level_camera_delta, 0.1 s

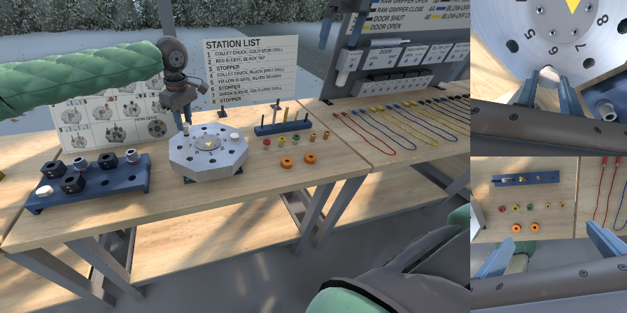R 303 119 648, 0 100 0, 91 0 41, 110. L -169 339 556, -1 100 0, -51 0 -86, 31. Base. Camera 458, 0 66 76, 100 0 0

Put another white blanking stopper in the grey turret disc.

R500500500 L499503499500500500470 B500500500
